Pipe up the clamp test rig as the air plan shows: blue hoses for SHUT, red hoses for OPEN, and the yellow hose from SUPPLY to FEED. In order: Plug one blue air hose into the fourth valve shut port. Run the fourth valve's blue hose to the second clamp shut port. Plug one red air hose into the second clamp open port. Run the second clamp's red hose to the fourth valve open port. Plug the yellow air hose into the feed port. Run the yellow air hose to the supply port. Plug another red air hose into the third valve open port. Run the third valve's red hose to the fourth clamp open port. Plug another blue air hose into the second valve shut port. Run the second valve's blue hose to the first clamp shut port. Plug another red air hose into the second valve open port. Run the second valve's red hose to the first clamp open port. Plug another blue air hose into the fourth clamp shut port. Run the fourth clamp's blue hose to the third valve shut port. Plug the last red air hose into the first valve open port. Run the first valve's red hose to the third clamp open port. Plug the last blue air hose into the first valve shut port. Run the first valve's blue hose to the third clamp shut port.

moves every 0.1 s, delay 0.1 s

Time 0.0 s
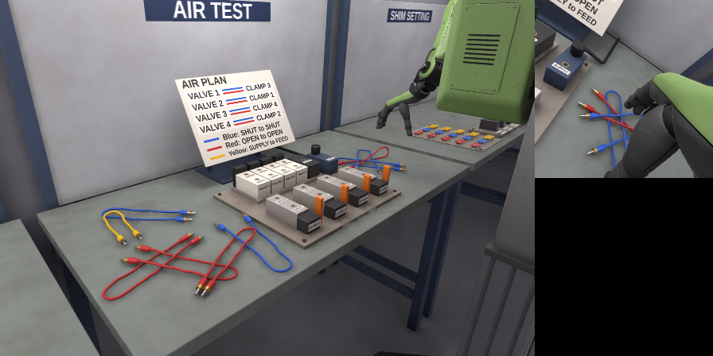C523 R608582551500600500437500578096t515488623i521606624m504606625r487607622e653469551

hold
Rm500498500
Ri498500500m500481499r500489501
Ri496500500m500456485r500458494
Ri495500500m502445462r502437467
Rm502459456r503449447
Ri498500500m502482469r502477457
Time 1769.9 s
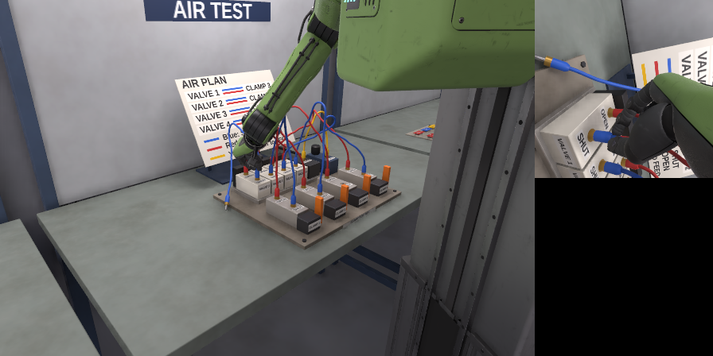C523 R493598503540575553417505556000t520538624i522555624m506533591r489541609e538500475

Rt507517493i498486494
Rt509517493i499485493
Ri500486494
Rt511517493i500487495
R500501500t511517493i499486494
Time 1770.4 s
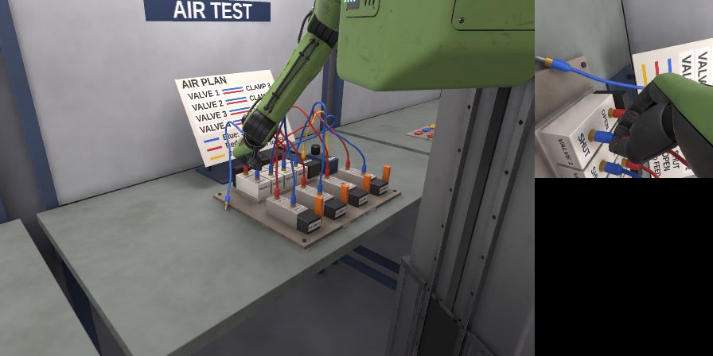C523 R493598503540575553417505556000t519538624i520555624m506533591r489541609e538500475

Rt513517493i500485493
hold
Rt514517493
R500500500
R499499499t513517493e502499499
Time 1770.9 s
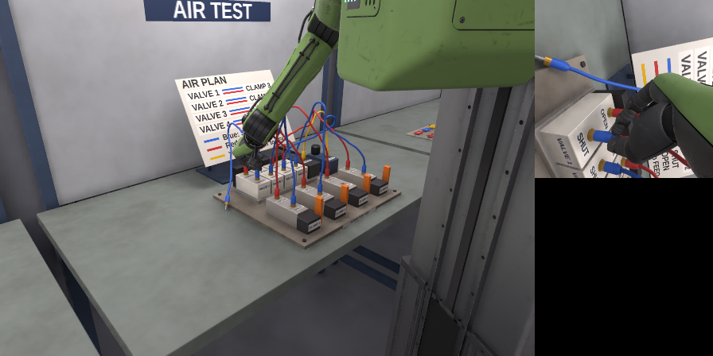C523 R494597503540575553417505556000t521538624i524554624m506534592r489541610e538500475

hold
Rt512517493
R500500499t510518493
Rt509518493
Rt505518493
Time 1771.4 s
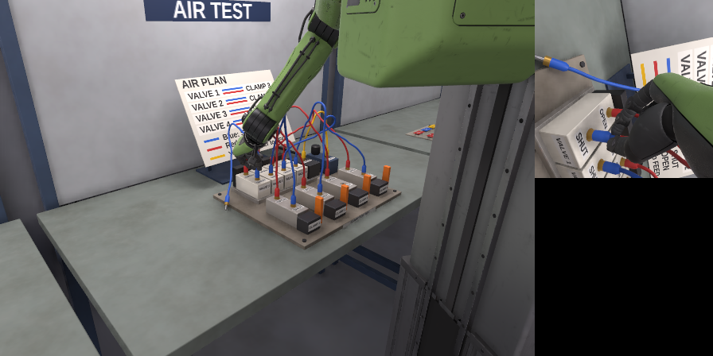C523 R494597503540575553417505556000t522538625i524555624m506534592r489541610e538499475

Rt502518493
hold
R500499499t501519493
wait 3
R499499499i496486493
R499498499i496488495e502499499
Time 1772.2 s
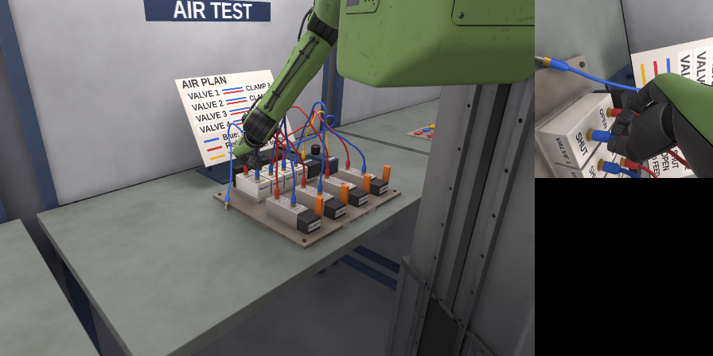C523 R494597503540575553417505555000t521538625i524555624m506534592r489541610e538499475

Ri497491496
Rt501518493i498492497
hold
Rt502518493
hold
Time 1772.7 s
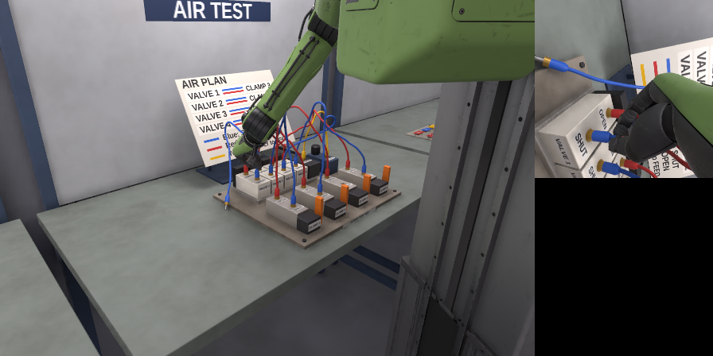C523 R493597503540575553417505556000t520539625i521556624m506533591r489540609e538499475

hold
hold
hold
Rt500493500i500506501r496513508
hold
Rr497514508
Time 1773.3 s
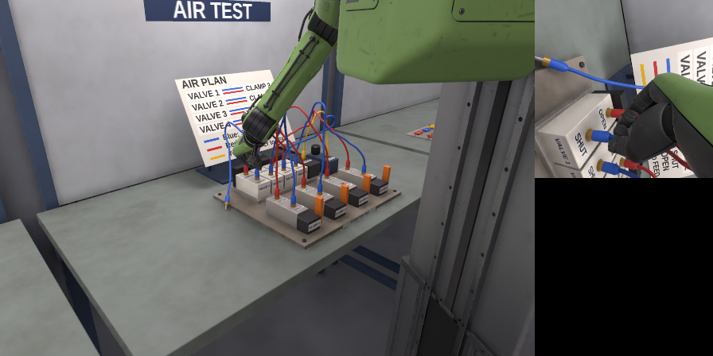C523 R493597504540575553417505556000t520536625i521557625m506534592r487547614e538499475

Rr499515506
Rr501514504
Rr502511502
Rr502505501
hold
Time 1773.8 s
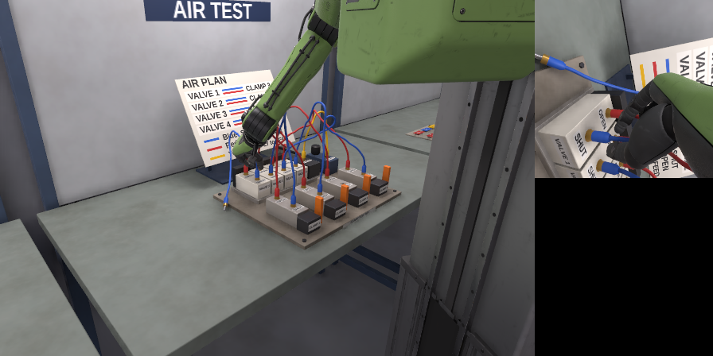C523 R493596503540575553417505556000t520532625i521562625m506533591r487567621e538499475

hold
hold
R499499499
R498499497
R497498495
R496497494
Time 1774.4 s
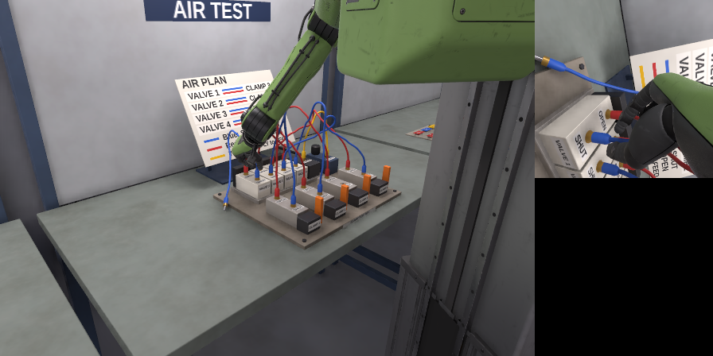C523 R493596503540575553417505556000t520532625i521562625m506533591r487568622e538499475

R495496493
R494496492500500500500
R493495491
R493495490500500500500
R495495490
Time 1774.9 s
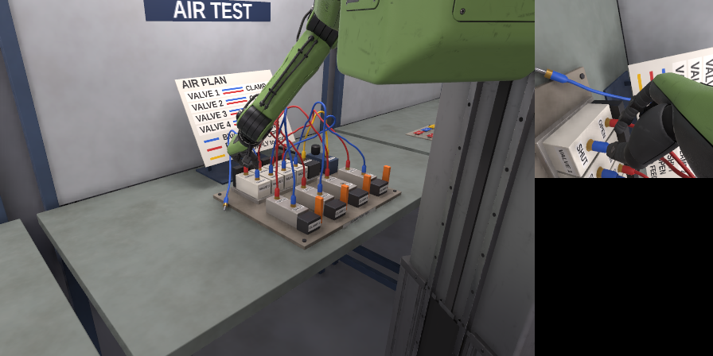C523 R490594498539575554417504555000t520532625i521562625m506533591r487568622e537500475

R497495489500500500500
R499496488
R500496488
R501497488
R501497488
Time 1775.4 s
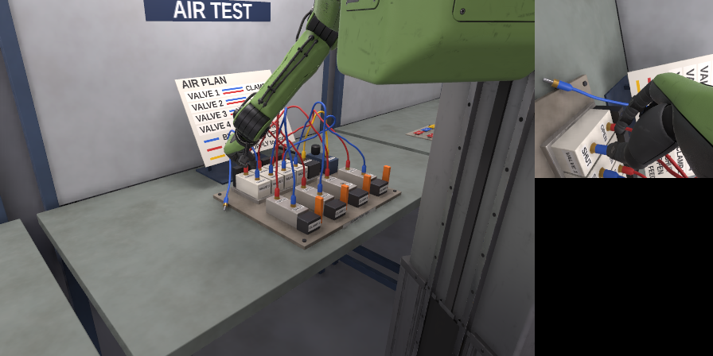C523 R489592492539575554417504555000t520532625i521562625m506533591r487568622e537500475

R501497488499500500500
R503497488
R504497489499501499500
R505497489
R505497488
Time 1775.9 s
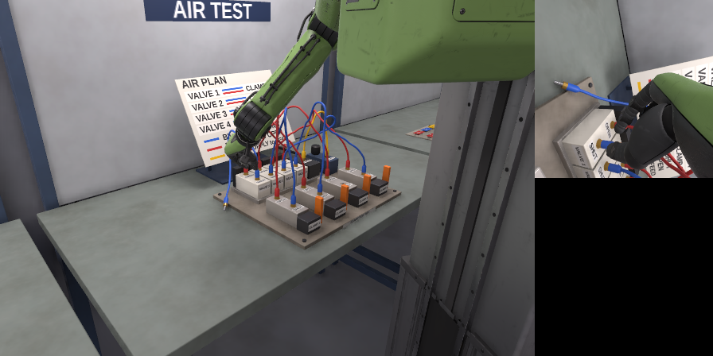C523 R490590486540575553417505556000t520532625i521562625m506533591r487568622e538500475

R504497489
R503497488499500499500
R503497488
R502497489499501500500
R501497490499501500500
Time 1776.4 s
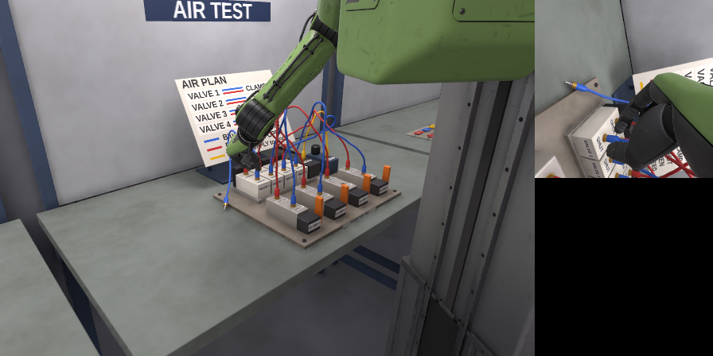C523 R492588480541575552417506556000t520532625i521562625m506533591r487568622e539501474

R500497491
R499498492
R499499493499500500500
R499499494
R499498495
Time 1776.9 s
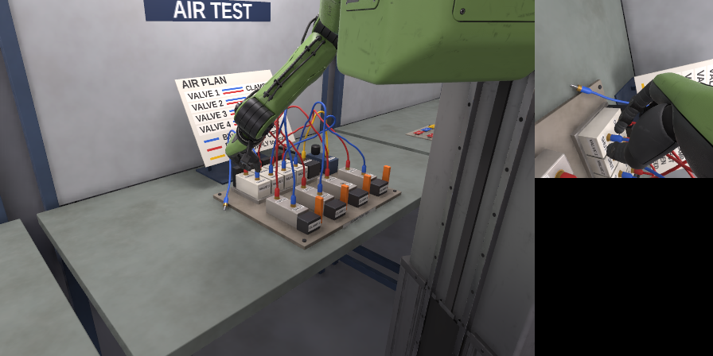C523 R492587475541576550418507556000t520532625i521562625m506533591r487568622e540503473

R500499496500500499500
R500500498
hold
hold
Ri500502500r500509500
Rr501514501
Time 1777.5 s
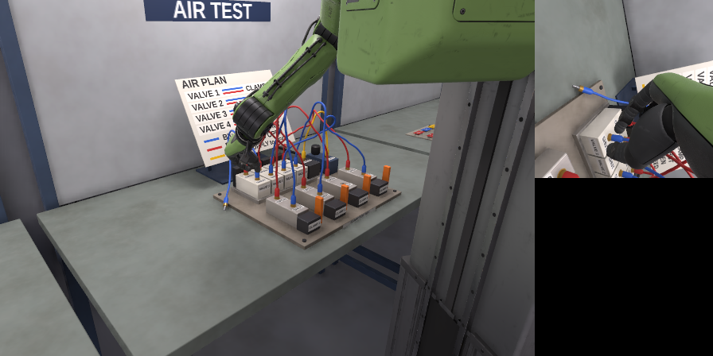C523 R492587474542576550418508556000t520532625i521562625m506533591r487568622e541505473

Rr501514501
Rr500514500
Rr500511499
hold
Rr500503499
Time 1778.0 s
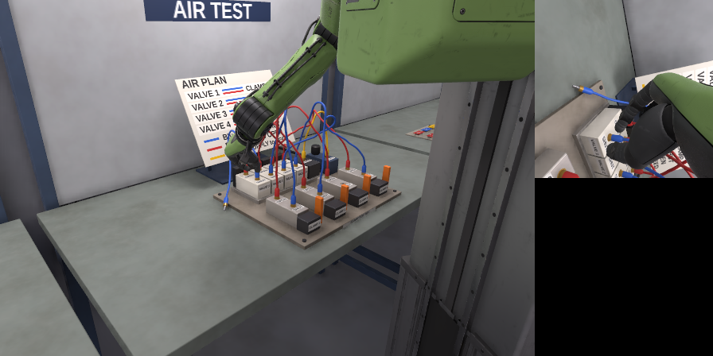C523 R492587474542576550418508556001t520532625i521563625m506533591r488588622e541505473

hold
hold
R499500500500500501500
R497500501499500502500
R495501502499499502500
R494501503499499502500
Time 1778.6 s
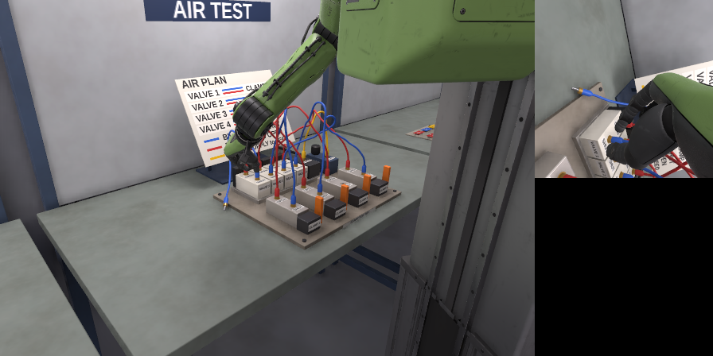C523 R491587474540577550417507556002t520532625i521563625m506533591r488591621e540504473

R492501505499499503500
R491502506499499503500
R489503506498499504500
R488504507498499504500
R487504508498499504500
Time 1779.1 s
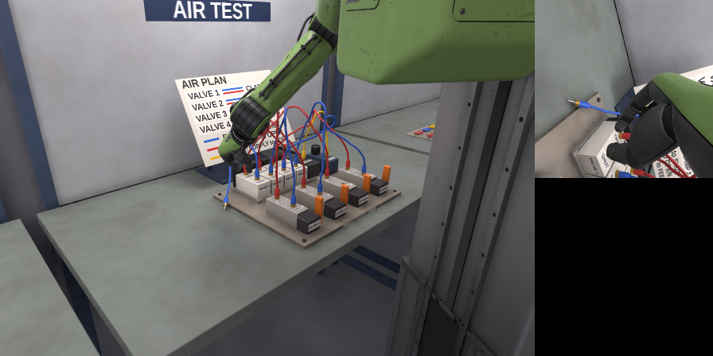C523 R485588477534580548416503554002t520532625i521563625m506533591r488591621e538502474

R487505509497499505500
R487506510497499505500
R489507511496499504500
R490508512496498504500
R491508513496498503500
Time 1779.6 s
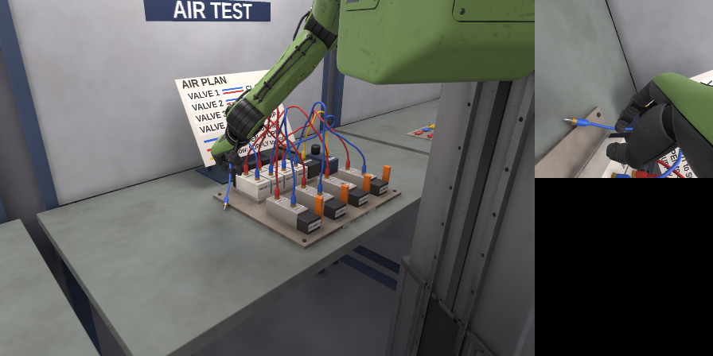C523 R479592482527585544415500552002t520532625i521563625m506533591r488591621e536501474

R492509513497498502500
R493509513497498502500
R493509512496498503500
R493509512496499503500
R493510511496499503500
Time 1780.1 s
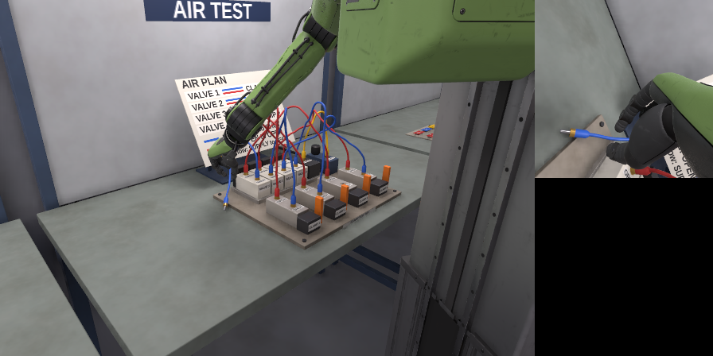C523 R474598489521589539413499549002t520532625i521563625m506533591r488591621e535501474

R493510511496499503500
R494509510496499503500
R495508508496500503500
R496508507497500503500
R497508506497500502500
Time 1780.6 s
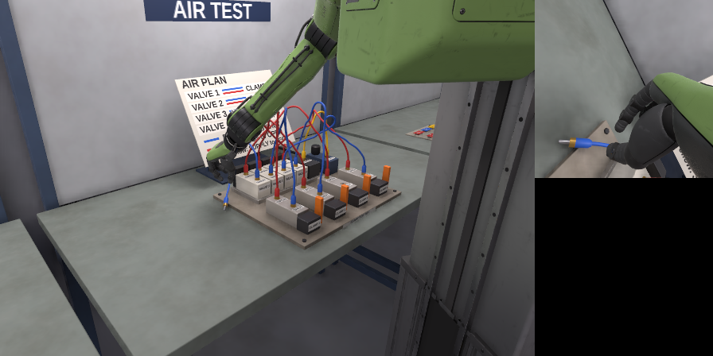C523 R471604494516593533413498549002t520532625i521563625m506533591r488591621e536505473

R497508505498500502500
R498508504498500501500
R499506503498499501500
R499504503
R500504502499500501500
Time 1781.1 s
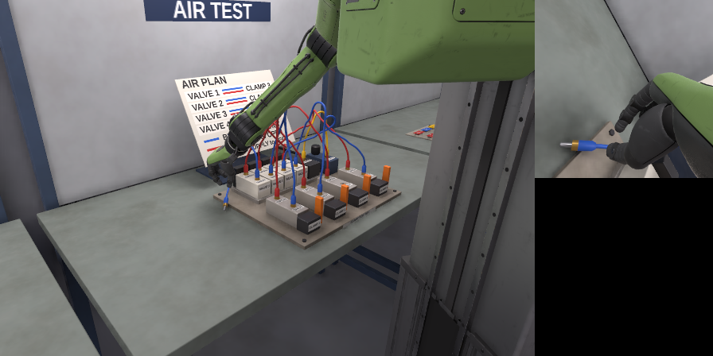C523 R470608497513595529412497548002t520532625i521563625m506533591r488591621e538509471

R500503501
R499501500
hold
R500500500
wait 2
R500501501
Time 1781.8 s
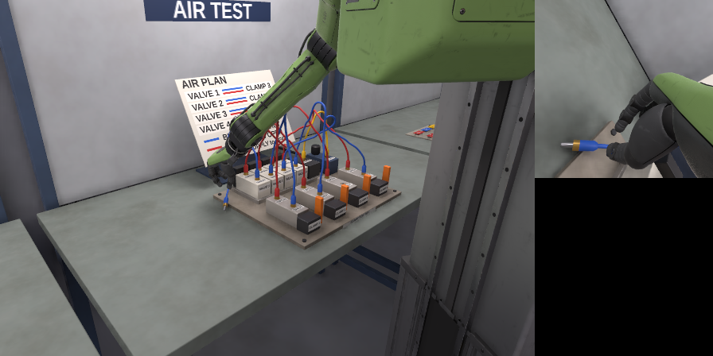C523 R470609497513595528412497548002t520532625i521563625m506533591r488591621e538511470

R500503501
R501505502
R501506502
R501508503
R501509503500500500500
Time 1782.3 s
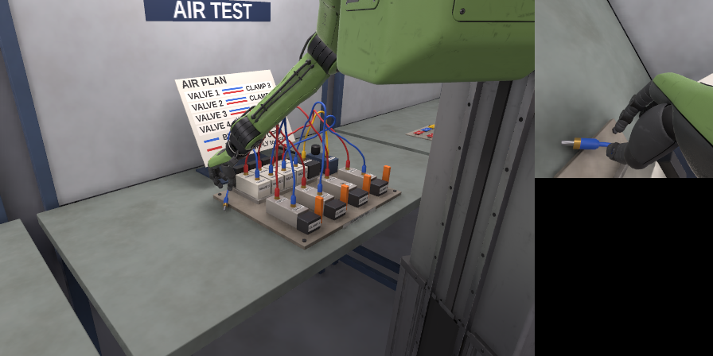C523 R471611498513595528412497548002t520532625i521563625m506533591r488591621e538513469

R501509502
R500508502
R501507503500500500500
R501506502
R501505502
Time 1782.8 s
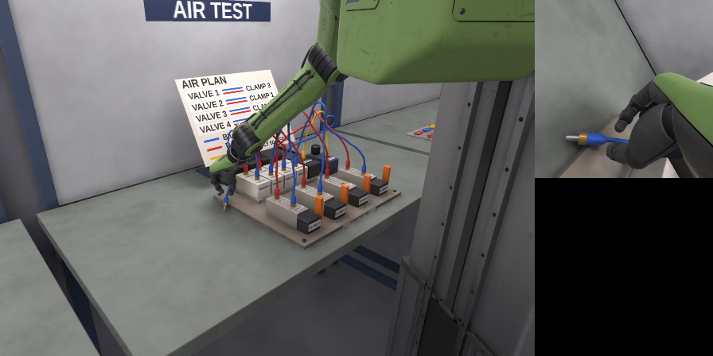C523 R471616499513595528412498548002t520532625i521563625m506533591r488591621e538519465

R500504501500500500500
R500503501
R500502501
hold
R500500500
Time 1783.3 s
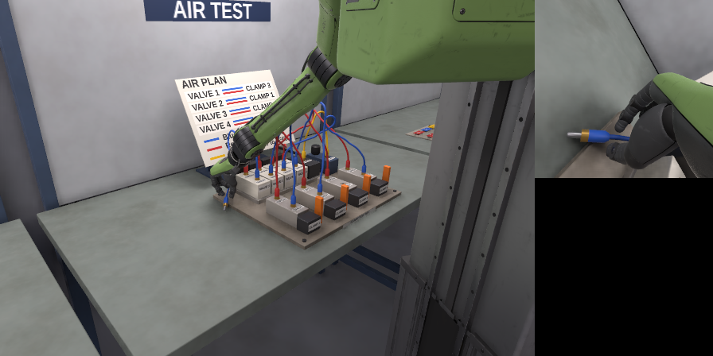C523 R471618500513595527412498548002t520532625i521563625m506533591r488591621e538521464

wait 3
R500499499
hold
R500499500
hold
hold
Rt500506500i500493500
Rt501511499i500492500
Rt500510499i499491499
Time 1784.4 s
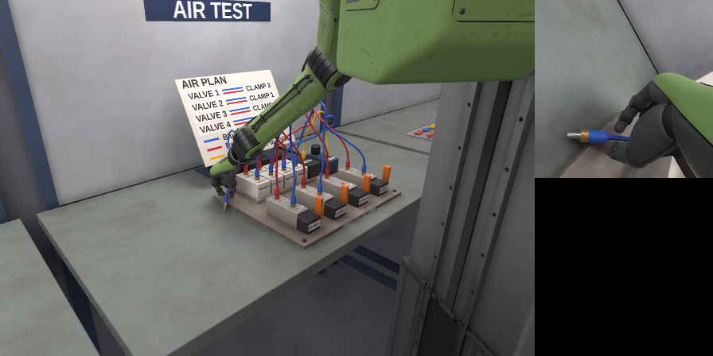C523 R471618500513595528412498548000t520535625i522560626m506533591r488591621e538521464

Rt500506499i499493499
hold
hold
hold
Ri500496498
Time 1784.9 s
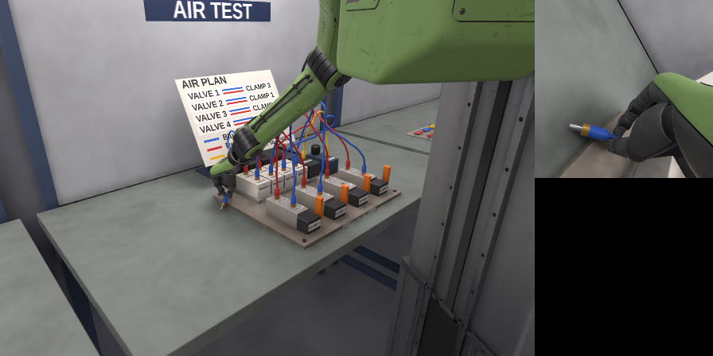C523 R471618500513595528412498548000t520538625i521556626m506533591r488591621e538521464

hold
hold
hold
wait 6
R499499499499500501500
R499498497498500502500
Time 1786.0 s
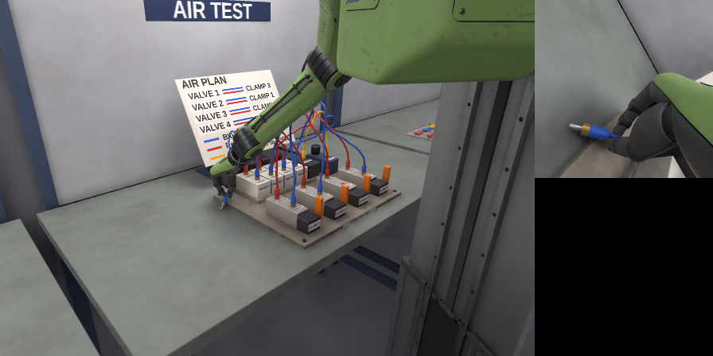C523 R471618500513595528412498548000t520539625i521557626m506533591r488591621e538521464

R498497495498501502500
R497497494497501503500
R496497492496502503500
R496497490496502504500
R496497489495502504500
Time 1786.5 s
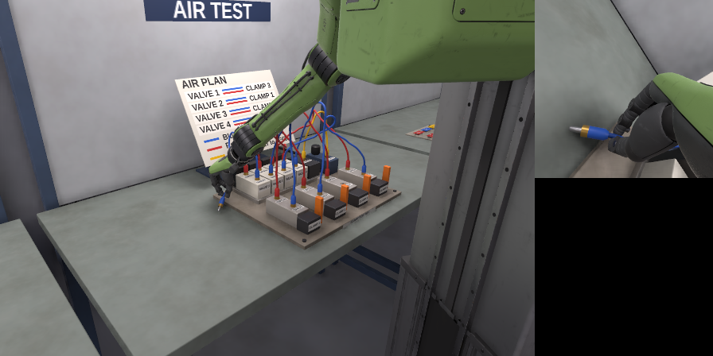C523 R470617497509597523413496550000t520538625i521557626m506533591r488591621e539519465

R496497489494502505500
R495498489494502505500
R495498488494502504500
R496498488494502504500
R495498490494503505500
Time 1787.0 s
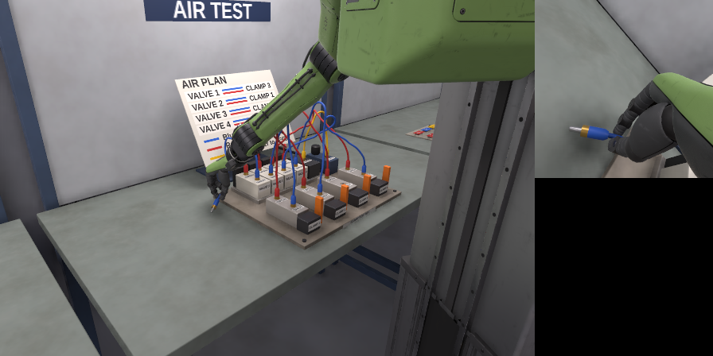C523 R467616491502599512416495554000t520538625i521557626m506533591r488591621e539517466

R494499490493503505500
R494499489493503505500
R494500489494502505500
R494501489494502504500
R495501489494502504500
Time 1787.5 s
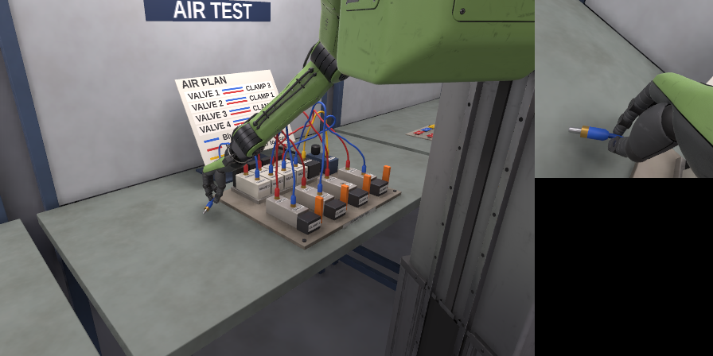C523 R464615485493600500419494558000t520538625i521557626m506533591r488591621e540518466

R495501489493503504500
R495501489493503504500
R495501489494502504500
R495501489494502504500
R495501489493502504500
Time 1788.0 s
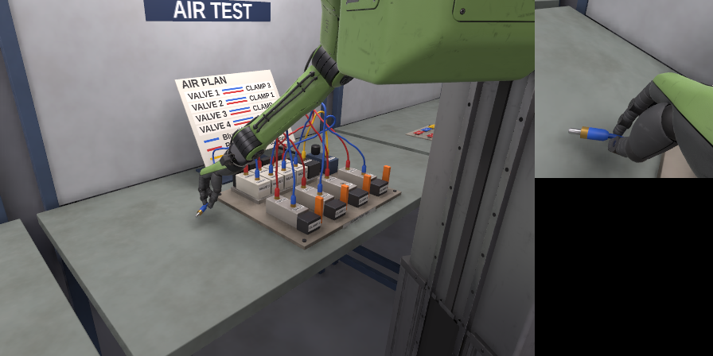C523 R461616478485598488422496563000t520538625i521557626m506533591r488591621e541520464

R495501489494502504500
R495501490494502504500
R496501491494502503500
R497501492495502503500
R497501493496502502500
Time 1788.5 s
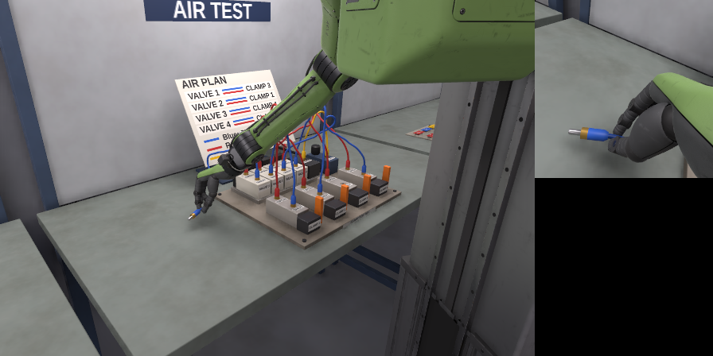C523 R458616472478595478425498566000t520538625i521557626m506533591r488591621e541522463

R497501494497501502500
R497500495497501502500
R498500496
R498500496498500501500
R499500497498500501500
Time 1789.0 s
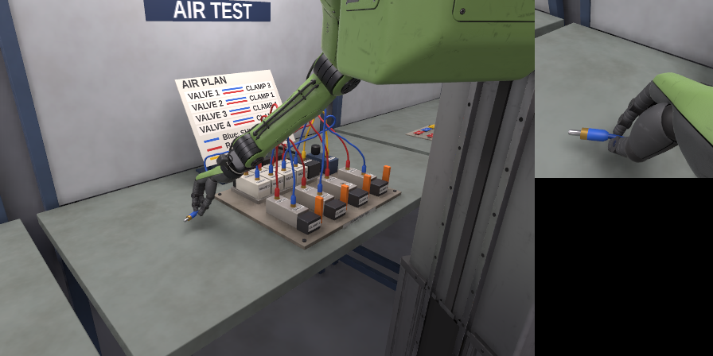C523 R456617469474593473427499568000t520538625i521557626m506533591r488591621e541524461

R499500498
hold
R500500500500500500500
hold
R500500500
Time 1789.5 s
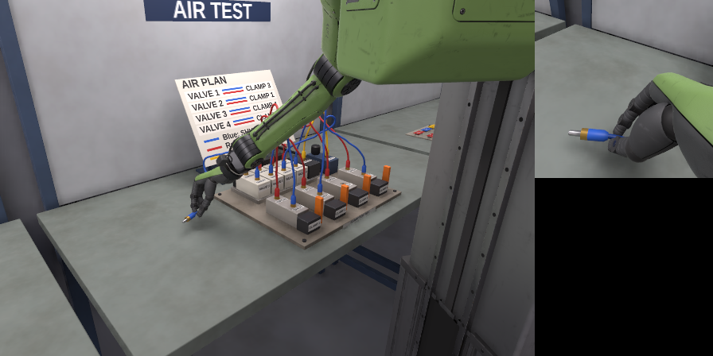C523 R456617468473592471427499568000t520538625i521557626m506533591r488591621e541524461

Rr500492500
Rr499486501
hold
Rr499488500
Rr500488500
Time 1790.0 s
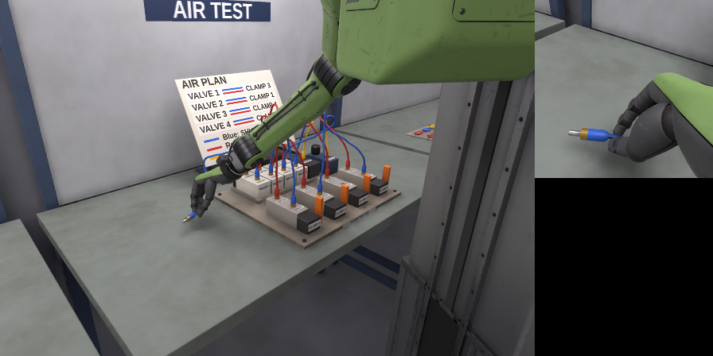C523 R456617468473592472427499568000t520538625i521557626m506533591r487578622e541524461

Rr501489499
hold
hold
hold
hold
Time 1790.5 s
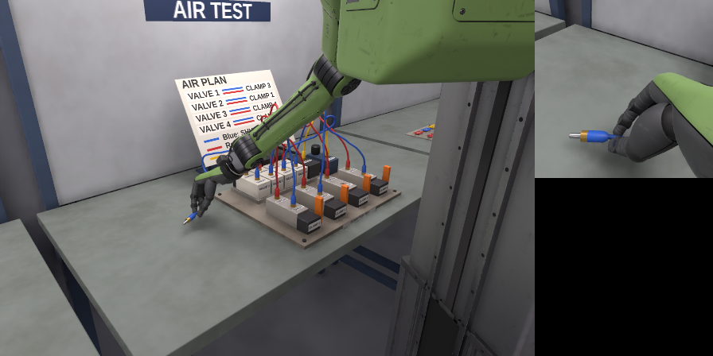C523 R456617468473592472427499568000t520538625i521556626m506533591r488566621e541524461

Rr500489498
hold
Rr500489498
Rr501493498
hold
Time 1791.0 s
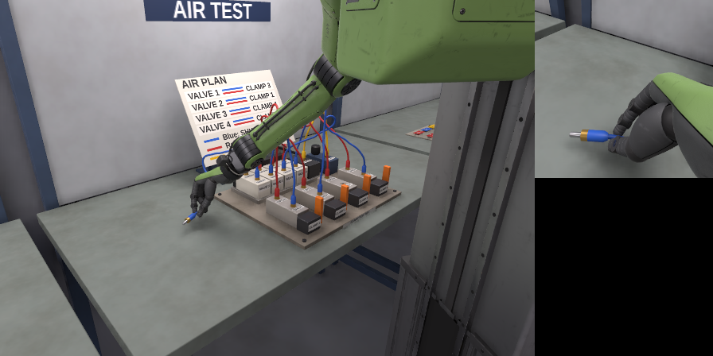C523 R456617468473592472427499568000t520538625i521557626m506533591r488554619e541524461

hold
hold
hold
hold
hold
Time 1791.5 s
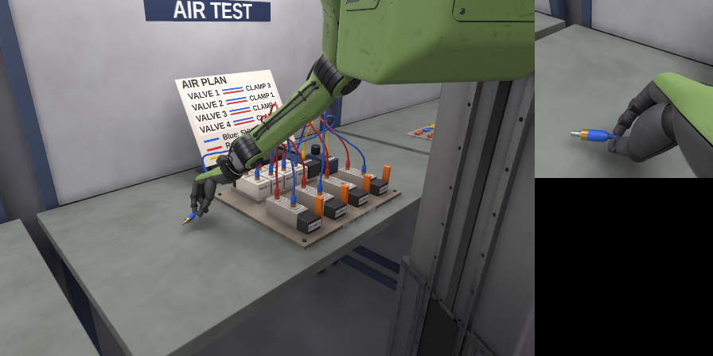C523 R456617468473592472427499568000t520538625i521556626m506533591r488551618e541524461

Rr501491494
hold
Rr501492494
Rr500495495
Rr500496495
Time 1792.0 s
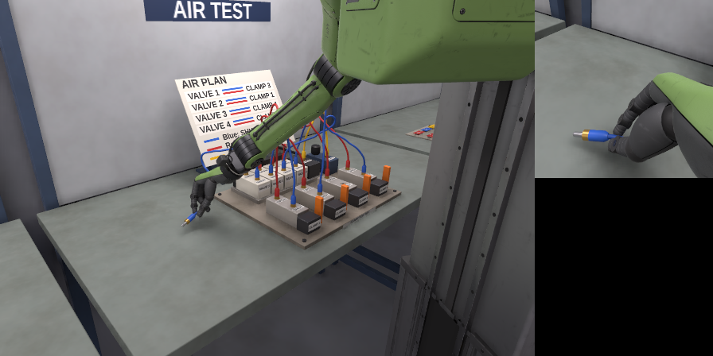C523 R456617468473592472427499568000t520538625i521557626m506533591r489544613e541524461

hold
hold
hold
hold
hold
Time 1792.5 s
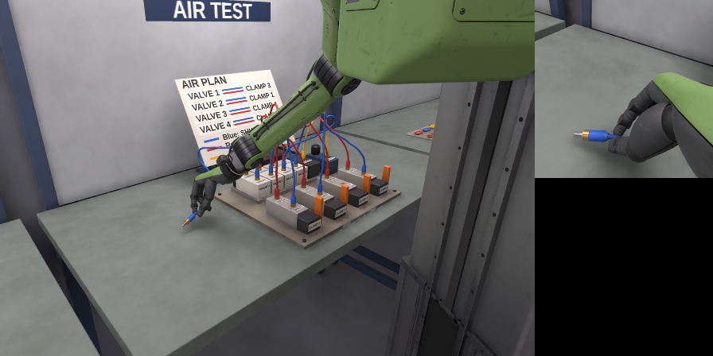C523 R456617468473592472427499568000t520538625i521557626m506533591r489541609e541524461

Rr501498497
hold
hold
hold
hold
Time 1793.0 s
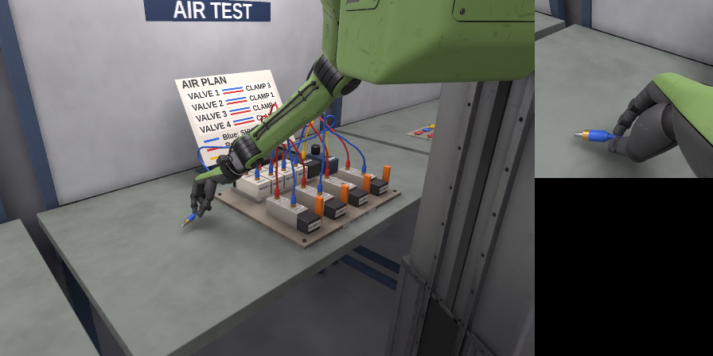C523 R456617468473592472427499568000t520538625i521557626m506533591r489541608e541524461

hold
hold
hold
hold
hold
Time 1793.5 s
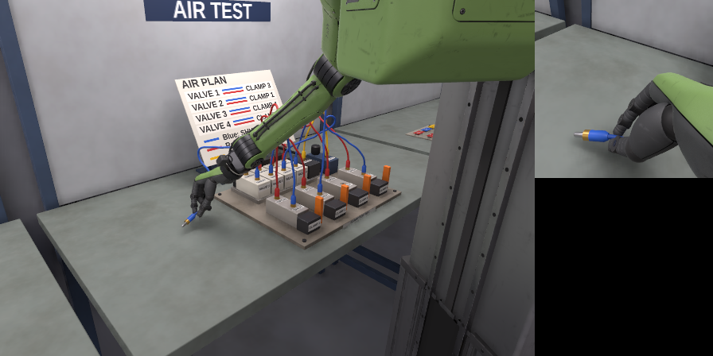C523 R456617468473592472427499568000t520538625i521557626m506533591r489541608e541524461

R499498500
R498496501
R498495502499500501500
R497494503
R497492504
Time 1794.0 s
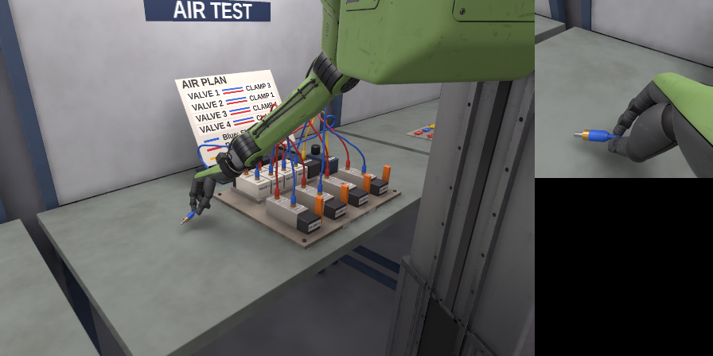C523 R455615469472591471427499568000t520538625i521557626m506533591r489541608e541523462

R496490504499501501500
R495489504
R494488504499500501500
R493485504499500501500
R492484503498500501500
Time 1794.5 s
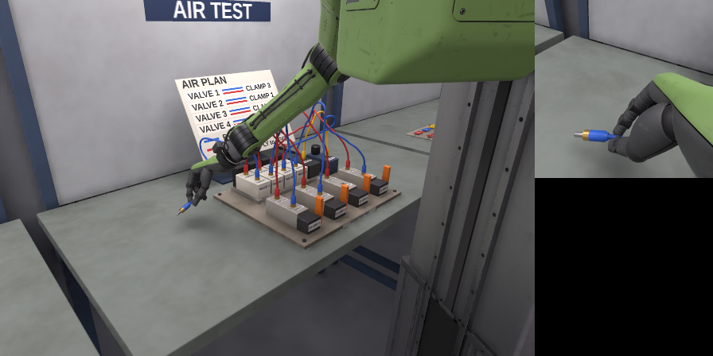C523 R452609471471591469427500569000t520538625i521557626m506533591r489541608e539518465

R492484502498500501500
R492484501498500501500
R492484501497500501500
R492484499497499501500
R492484498497499501500
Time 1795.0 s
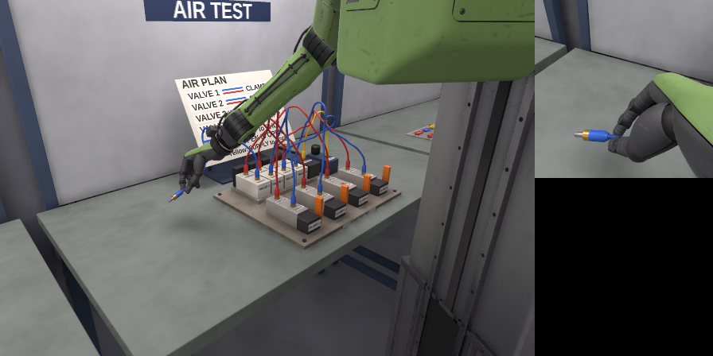C523 R448600472469589465427502568000t520538625i521557626m506533591r489541608e535510471

R492485497497500500500
R492484496497500500500
R492484495497499500500
R492485493497499500500
R492486492497499499500
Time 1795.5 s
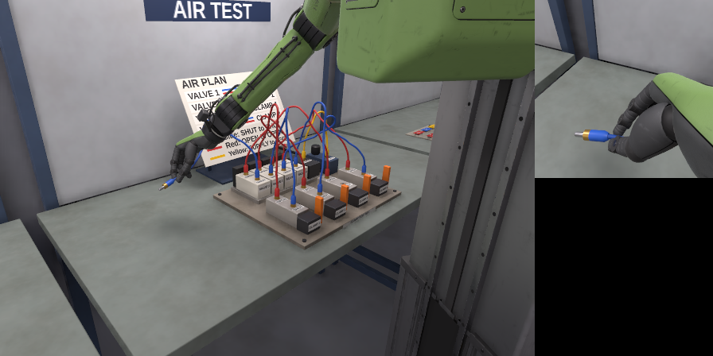C523 R443592470470586460426506567000t520538625i521557626m506533591r489541608e530500475

R492487491496499499500
R492488490496499498500
R493489489496499498500
R494489488496499498500
R495490488496499498500
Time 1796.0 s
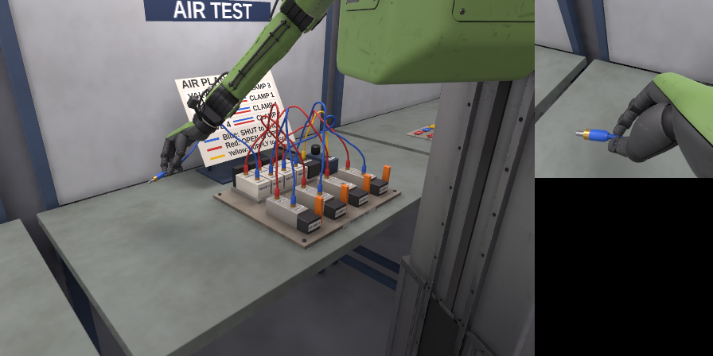C523 R439585464473584453425512565000t520538625i521557626m506533591r489541608e522491477

R496491488496499498500
R497493489497499497500
R497494489497499497500
R497495490497499498500
R498496491498499498500
